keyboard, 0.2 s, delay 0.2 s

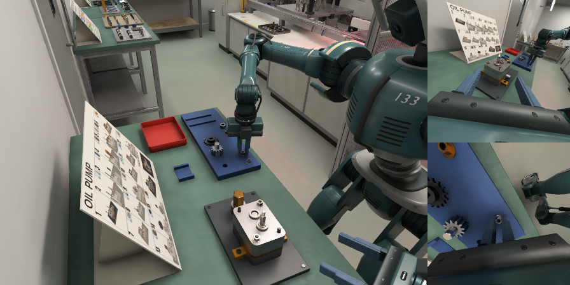R 88 596 799, -1 100 0, 100 1 2, 12. L 222 493 333, -75 13 65, 66 1 75, 75. Base. Camera 631, -1 57 82, 100 2 0

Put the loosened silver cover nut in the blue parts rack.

R> z15
